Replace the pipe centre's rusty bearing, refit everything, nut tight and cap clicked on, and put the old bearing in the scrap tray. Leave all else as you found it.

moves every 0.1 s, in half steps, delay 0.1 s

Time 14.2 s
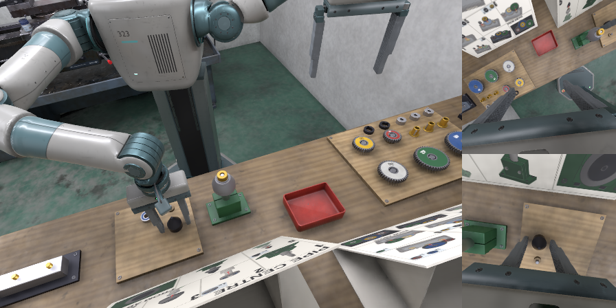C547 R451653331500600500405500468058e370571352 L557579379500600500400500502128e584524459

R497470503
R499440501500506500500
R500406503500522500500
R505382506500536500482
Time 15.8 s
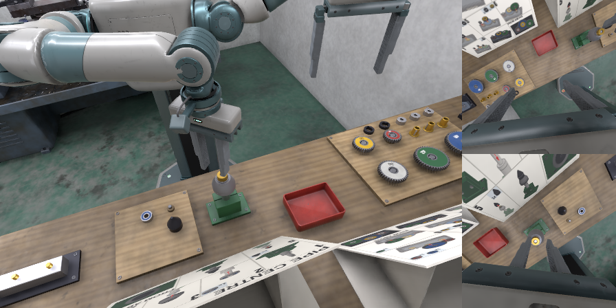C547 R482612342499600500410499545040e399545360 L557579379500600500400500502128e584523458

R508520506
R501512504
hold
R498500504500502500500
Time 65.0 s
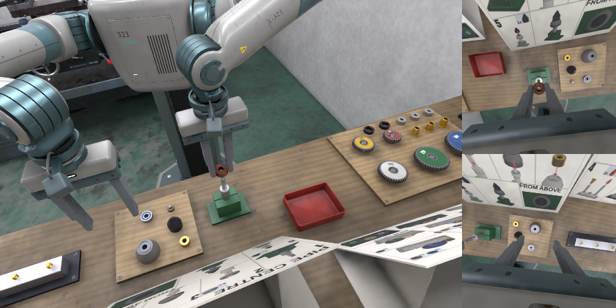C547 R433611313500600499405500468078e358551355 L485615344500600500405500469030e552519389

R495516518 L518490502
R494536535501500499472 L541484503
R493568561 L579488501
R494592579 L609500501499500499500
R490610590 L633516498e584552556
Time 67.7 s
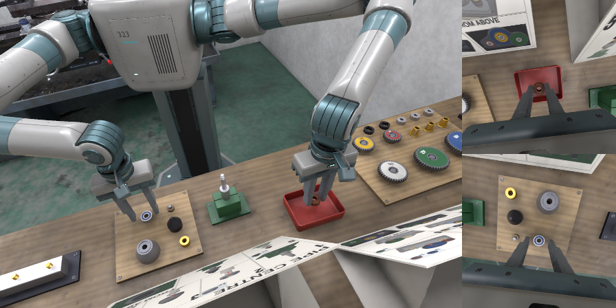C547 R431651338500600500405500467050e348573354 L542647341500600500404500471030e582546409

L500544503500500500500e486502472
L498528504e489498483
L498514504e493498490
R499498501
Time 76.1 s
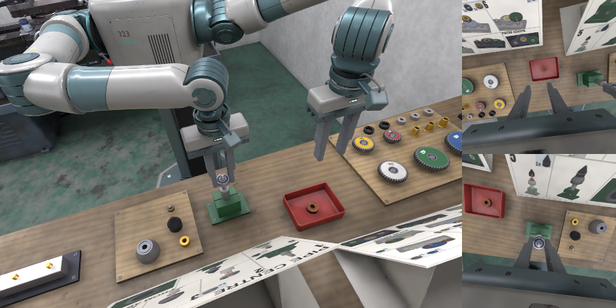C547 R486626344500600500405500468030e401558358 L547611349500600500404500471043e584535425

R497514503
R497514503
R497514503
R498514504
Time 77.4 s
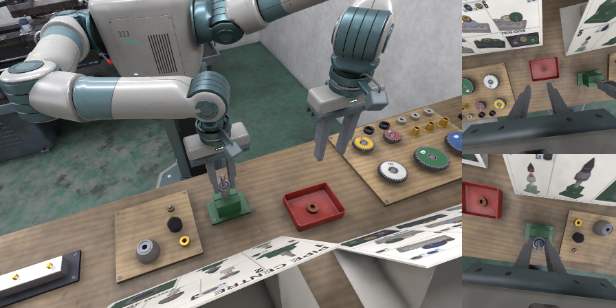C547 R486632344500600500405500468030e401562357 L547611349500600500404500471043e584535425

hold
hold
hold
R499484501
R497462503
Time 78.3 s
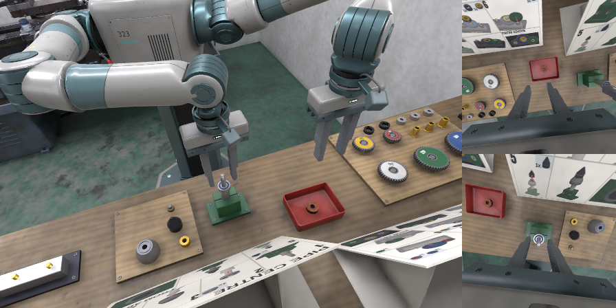C547 R485622344500600500405500468045e401558358 L547611349500600500404500471043e584535425

R442442463
R412476445e431486484
R388504431
R375526425
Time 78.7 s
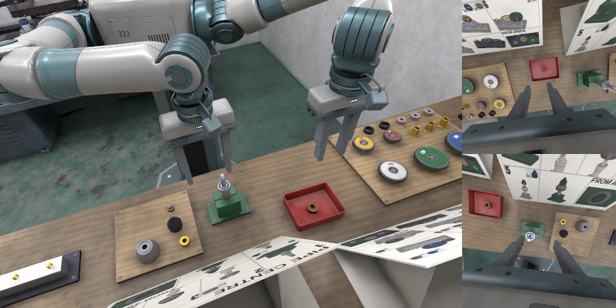C547 R477613338500600500405500468078e396552357 L547611349500600500404500471043e584535425

R372540425
R372552428
R376562429
R377572428
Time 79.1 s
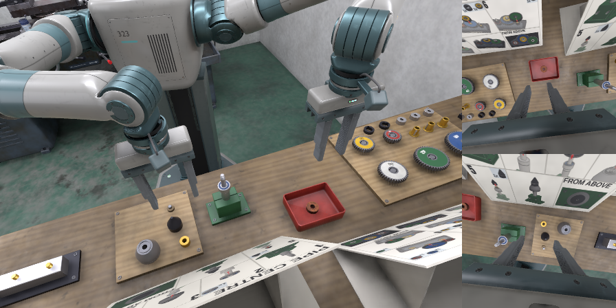C547 R460618328500600500405500468078e379554354 L547611349500600500404500471043e584535425

R386582434
R398590439
R424588455
R450578472
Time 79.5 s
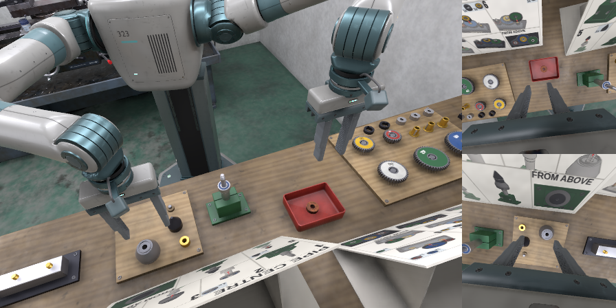C547 R441632316500600500405500468078e365562353 L547611349500600500404500471043e584535425

R475558488
R489536497
hold
hold
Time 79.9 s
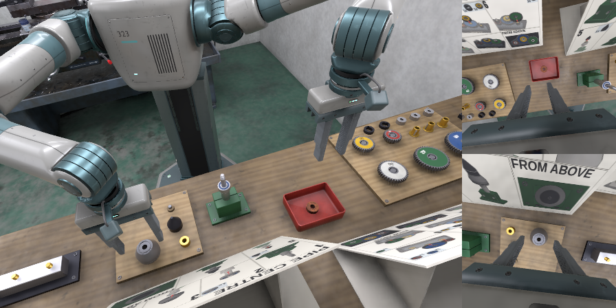C547 R437641313500600500405500468078e361569352 L547611349500600500404500471043e584535425

hold
hold
R498514504
R498530504
R497548506
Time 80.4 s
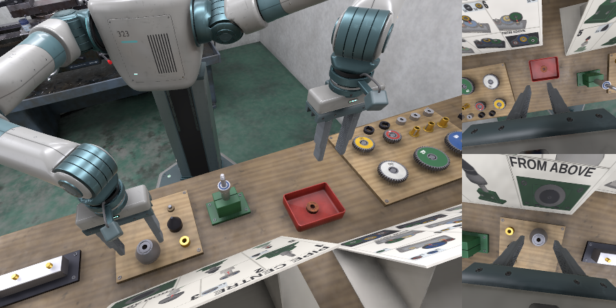C547 R437642313500600500405500468078e361569352 L547611349500600500404500471043e584535425

R497558506
R497554506
R498544504
R498528504
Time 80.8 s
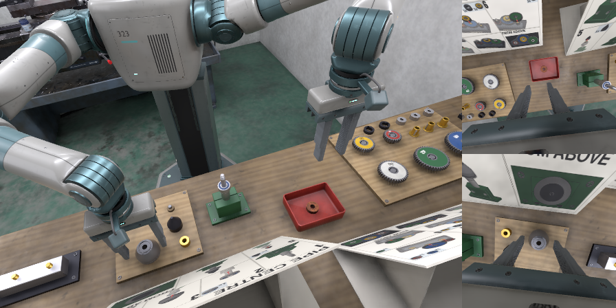C547 R437649314500600500405500468078e361574352 L547611349500600500404500471043e584535425

hold
R499504501
R499500501500500500460
R499500501500500500460
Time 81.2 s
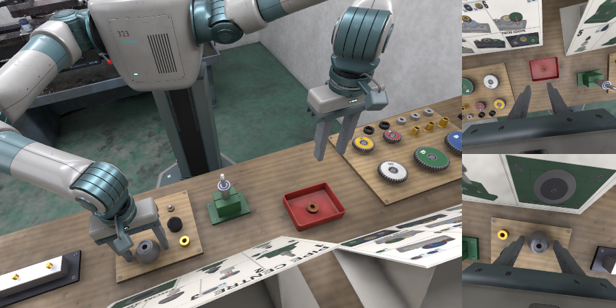C547 R437654314500600500405500468078e361576352 L547611349500600500404500471043e584535425

R499498501500500500460
R499498501500500500490
R499496501500500500490
R499482501500500500490
R499464501
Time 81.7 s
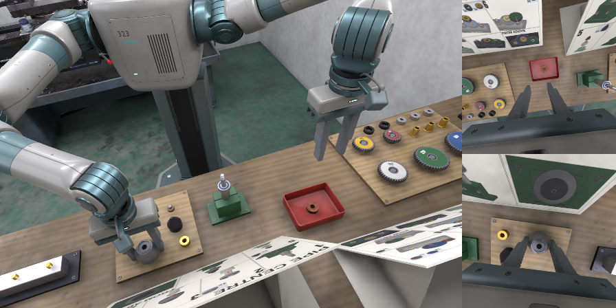C547 R437654314500600500405500468056e361576352 L547611349500600500404500471043e584535425

R499440501
R497422503
R496422504
R498436504
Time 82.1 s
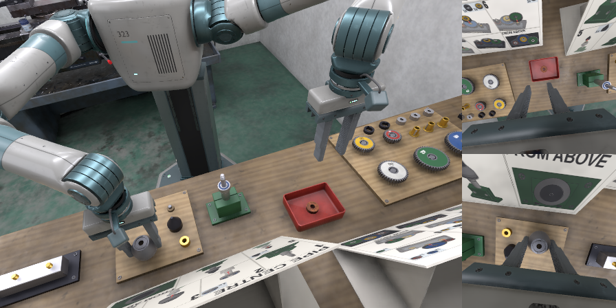C547 R437648313500600500405500468056e361573352 L547611349500600500404500471043e584535425

R497456503
hold
R499488501
hold
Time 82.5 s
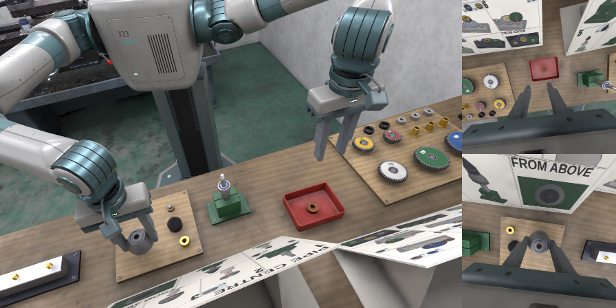C547 R437640314500600500405500468056e361569352 L547611349500600500404500471043e584535425

hold
R508476509
R520458517
R545434532499498499500
R569422546
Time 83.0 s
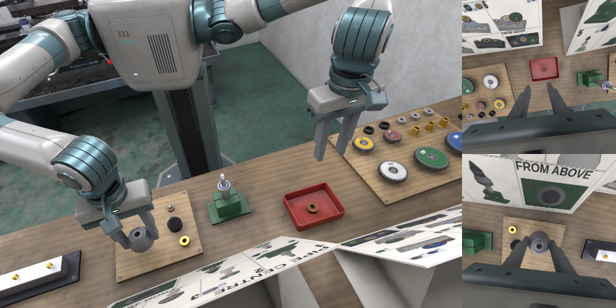C547 R438637315500600500405500468056e361567352 L547611349500600500404500471043e584535425

R586416559
R597414568
R603418571e587450510
R607420570e599450513
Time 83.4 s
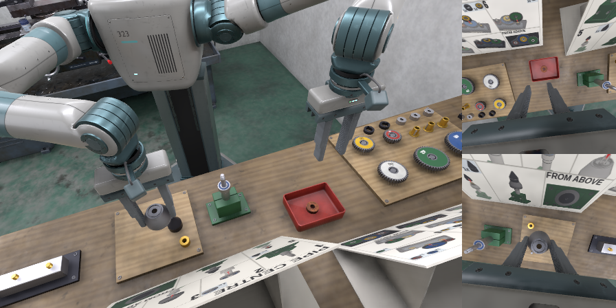C547 R451625323500600499405500468056e369561353 L547611349500600500404500471043e584535425

R609426572e600454517
R611432572e604458522
R613440573
R609452572
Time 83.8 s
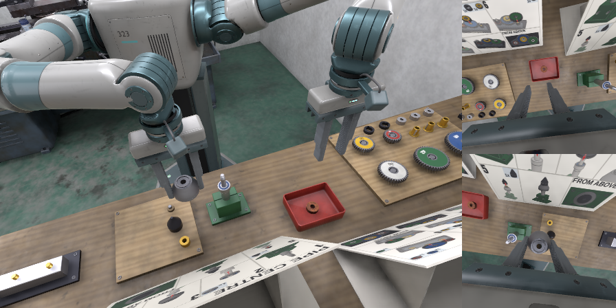C547 R468615333500600500405500468056e384553355 L547611349500600500404500471043e584535425

R593474564
R574496552
R548520535
R525532521
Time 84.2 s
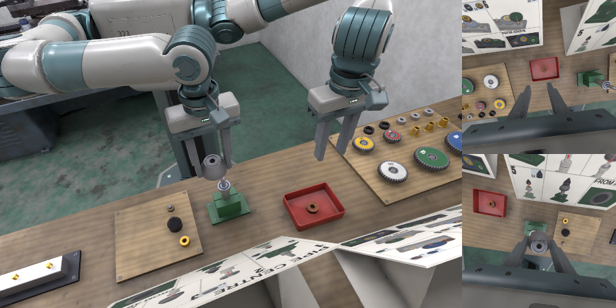C547 R483611342500600500405500468056e398550359 L547611349500600500404500471043e584535425

R509528510
R503516506
hold
hold
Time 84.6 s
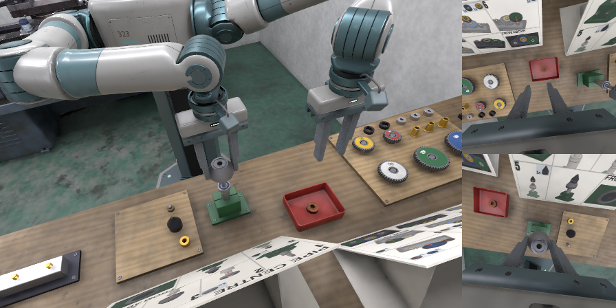C547 R485616344500600500405500468056e401552359 L547611349500600500404500471043e584534425

hold
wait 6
R496494504
hold
hold
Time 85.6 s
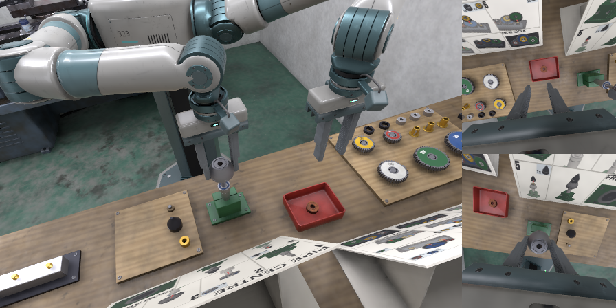C547 R486616344500600500405500468056e401553359 L547611349500600500404500471043e584535425

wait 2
R498498504
R498500507501500499500
R498506507
R497508506
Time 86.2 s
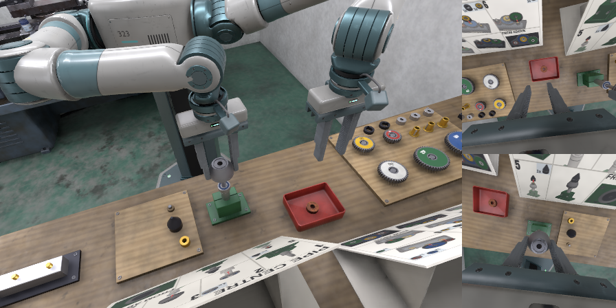C547 R485617344500600500405500468056e401553359 L547611349500600500404500471043e584535425

R497510503
R497510503
R497510503
R498510504
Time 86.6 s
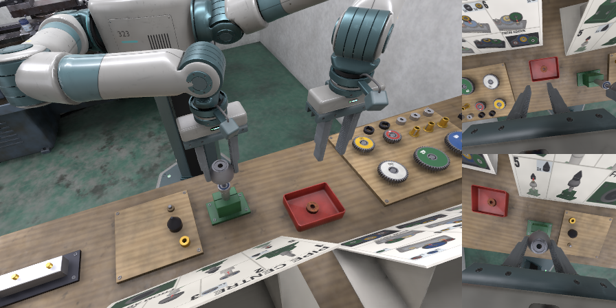C547 R485619344501600500405501468056e401554358 L547611349500600500404500471043e584535425

R498510504
R498510504
R497510503
R499510501
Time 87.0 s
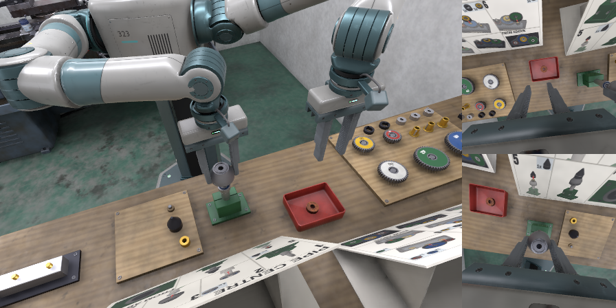C547 R485621345501600501405501468056e401556358 L547611349500600500404500471043e584535425

R499510501
R500510503
R500512503
R498512504
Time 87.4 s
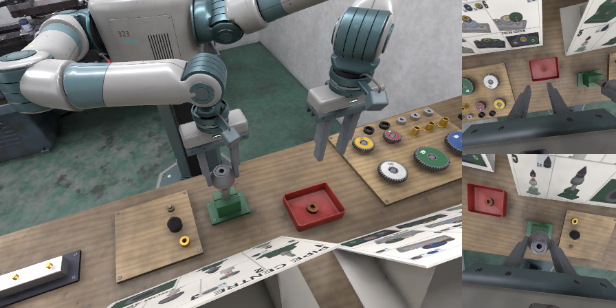C547 R486624344501600500405501468056e401557358 L547611349500600500404500471043e584535425

R498512504
R498510504
R498510504
R498510504
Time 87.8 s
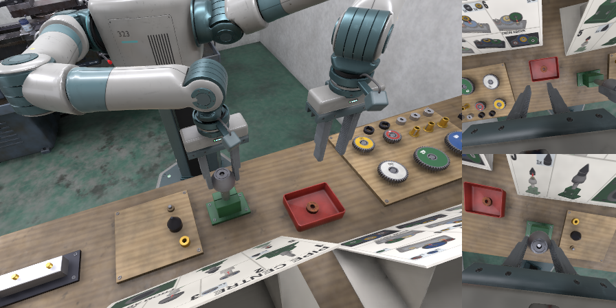C547 R486626344500600500405500468056e401558358 L547611349500600500404500471043e584535425

R498510504
R500510506
R498508504
R498506504
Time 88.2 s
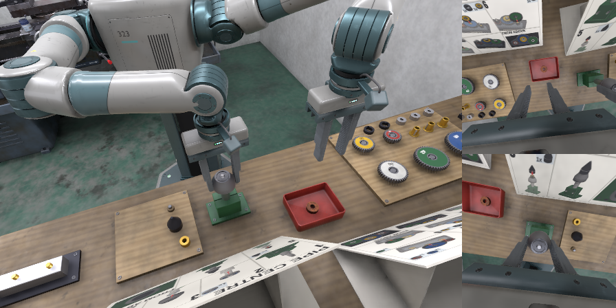C547 R486629344500600500405500468056e401560357 L547611349500600500404500471043e584535425

hold
hold
hold
hold
R498498504500500500517
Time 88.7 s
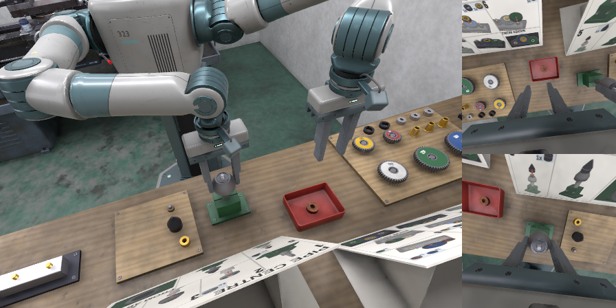C547 R486630344500600500405501468056e401561357 L547611349500600500404500471043e584535425

hold
hold
R497500503
R497496503
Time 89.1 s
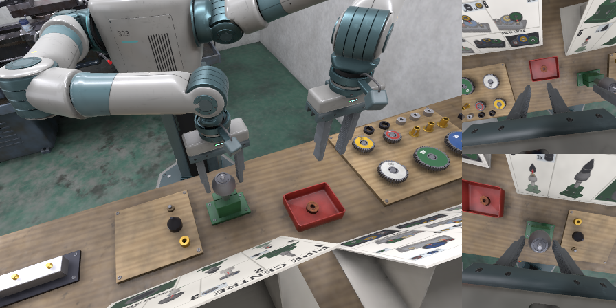C547 R486630345500600500405500468073e401560357 L547611349500600500404500471043e584535425

R497476503
R496450501
R493414498
R487392495500500500467
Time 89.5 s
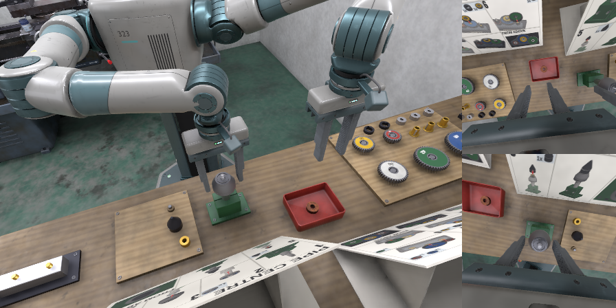C547 R486629345500600500405500468073e401559357 L547611349500600500404500471043e584535425

R470396476
R451420455
R427466432
R411506414
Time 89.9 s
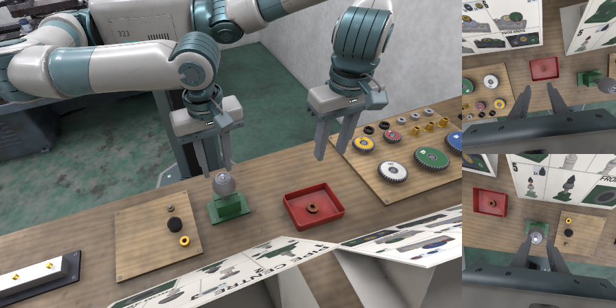C547 R483614343500600500405500468040e398551358 L547611349500600500404500471043e584535425

R405548411
R409576415
R420602430
R430622442
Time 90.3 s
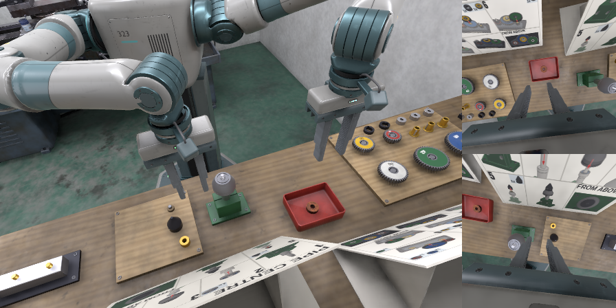C547 R469617328501600501405501468040e388555355 L547611349500600500404500471043e584535425

R447632457
R460634468
R478612482
R488584492
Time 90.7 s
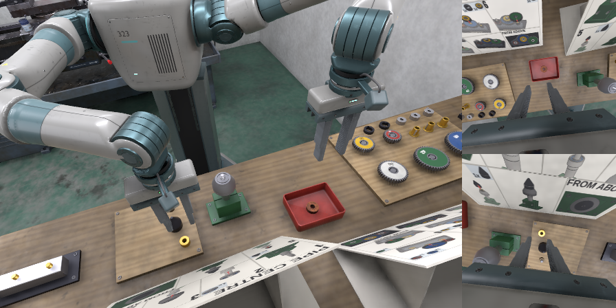C547 R460636320500600501405501468040e381566353 L547611349500600500404500471043e584535425

R496550498497502500500
R497526503
hold
hold
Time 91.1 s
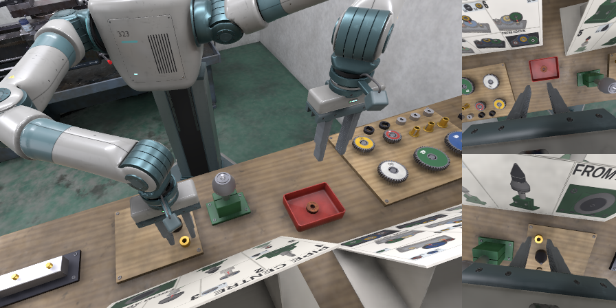C547 R459647319500600500405500468040e380573352 L547611349500600500404500471043e584535425

hold
R500498503
hold
hold
hold
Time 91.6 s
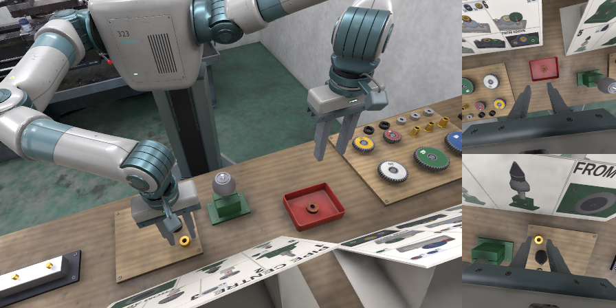C547 R459647319500600500405500468040e380573352 L547611349500600500404500471043e584535425

R499510501
R501522501
R501530501
R500530503
hold
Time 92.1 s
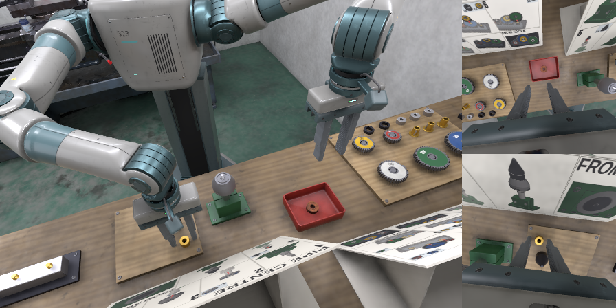C547 R460650319500600500405500468040e381574352 L547611349500600500404500471043e584535425

R497510503
hold
R499500501500500500460
hold
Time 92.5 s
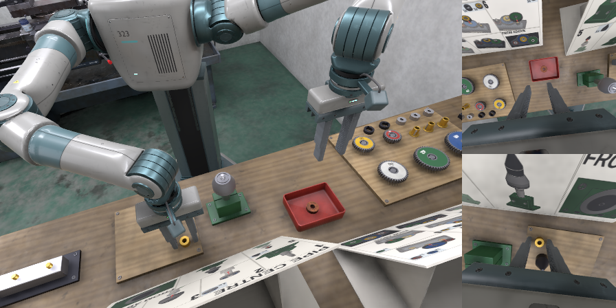C547 R460653319500600500405500468040e381576353 L547611349500600500404500471043e584535425

hold
hold
R497496503
R497482503
R497464503
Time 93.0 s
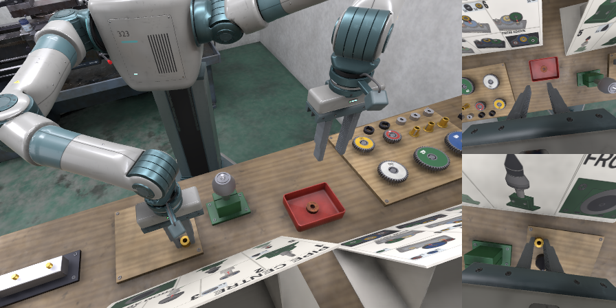C547 R460653319500600500405500468024e381576353 L547611349500600500404500471043e584535425

R499442501
R499428501
R500432503
R500444503
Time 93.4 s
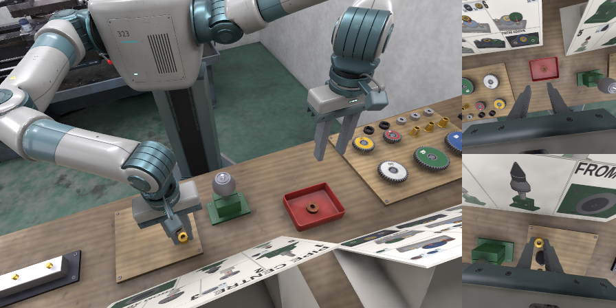C547 R460646319500600500405500468024e381572352 L547611349500600500404500471043e584535425

R499464501
hold
hold
hold
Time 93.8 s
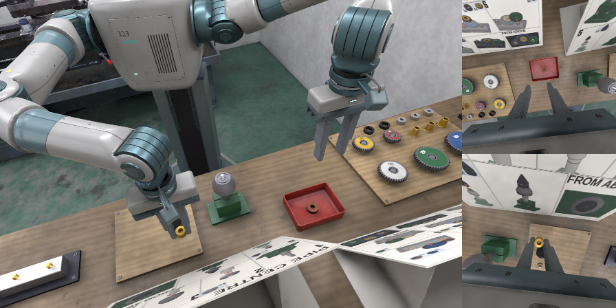C547 R460640319500600500405500468024e381568353 L547611349500600500404500471043e584535425

hold
R500478506500490500500
R502456509500480500500
R511424517500468500500
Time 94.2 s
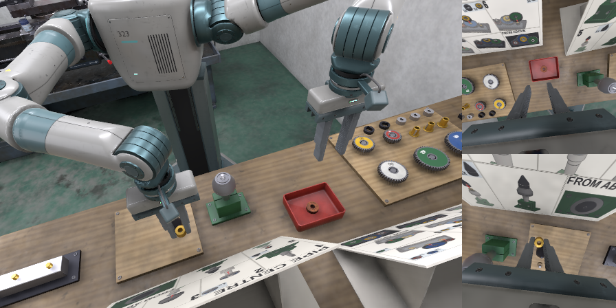C547 R460638319500600500406500467024e381568353 L547611349500600500404500471043e584535425

R523404528500458500500
R539394543500452500500
R553396558500450500500
R569408570500450500500
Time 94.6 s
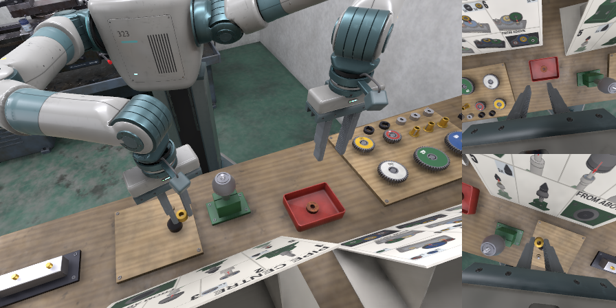C547 R464625323500600500415500447024e383561353 L547611349500600500404500471043e584535425

R578420580500450500500e567448523
R587434586500448500500e575456526
R585448587500448500500e580472525
R573472577500448500500e568488522
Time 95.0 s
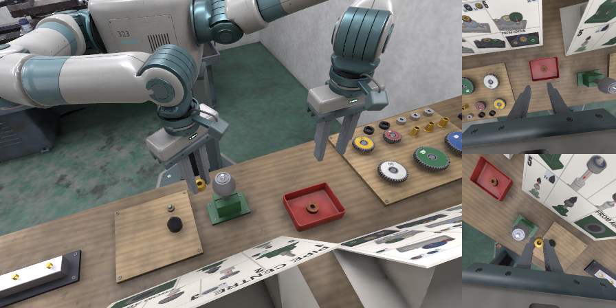C547 R476613334500600500432500427024e392553356 L547611349500600500404500471043e584535425

R558494561500450500500
R535516538501458499500
R516528521501466499500
R504526510501478499500
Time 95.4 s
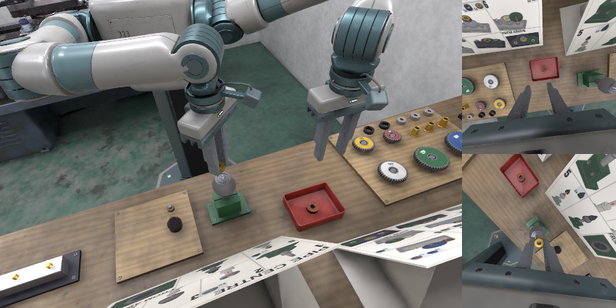C547 R485611343500600500451500413024e401551359 L547611349500600500404500471043e584535425

hold
R498506504
hold
hold
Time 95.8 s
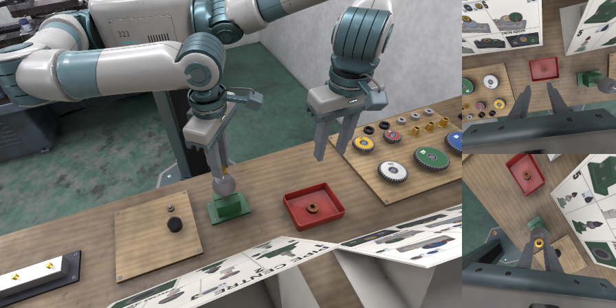C547 R485615344500600501459501409024e401554359 L547611349500600500404500471043e584535425

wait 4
R497500503
R497504503497500500500
R497510503
R498512504
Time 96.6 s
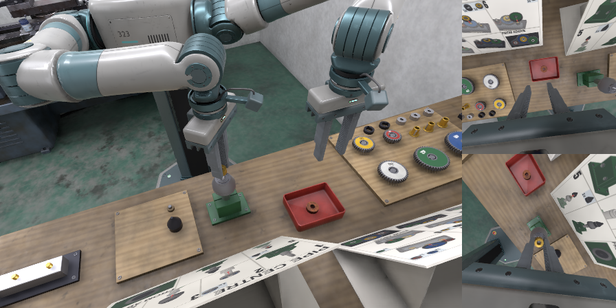C547 R485615344500600500460500409024e401554359 L547611349500600500404500471043e584535425

R498514504
R498514504
R498514504
R498512504
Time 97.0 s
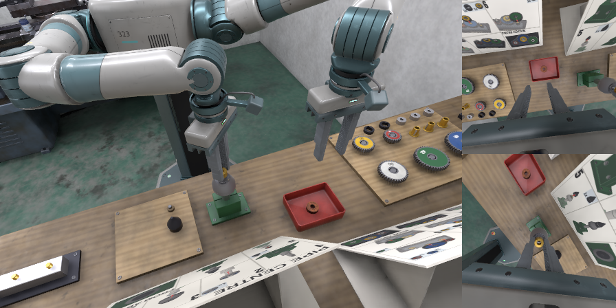C547 R485618344500600499460500409024e401555358 L547611349500600500404500471043e584535425

R499508501
hold
hold
R498502504500546500500
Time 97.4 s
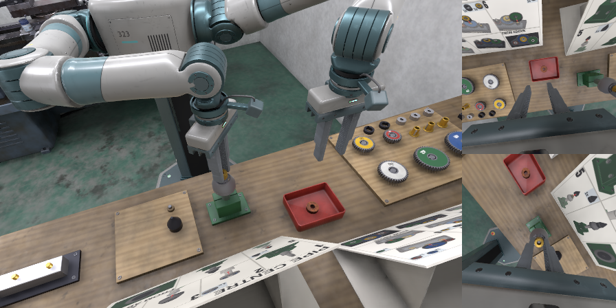C547 R486619344500600499459500409024e401556358 L547611349500600500404500471043e584535425

R498502504500592500500
R498502504500632500500
R498502504499650499500
R498502504499656499500
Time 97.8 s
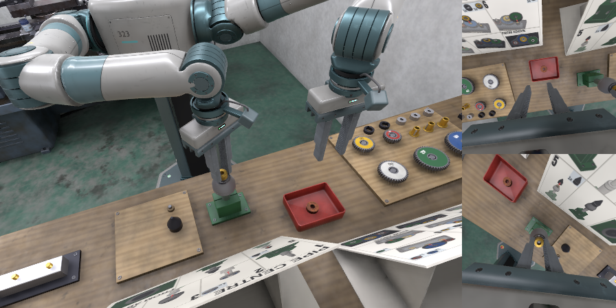C547 R486619344500600499424500435024e401555358 L547611349500600500404500471043e584535425

R497502503500660497500
R497502503501660499500
R497502503501660499500
R497502503501660499500
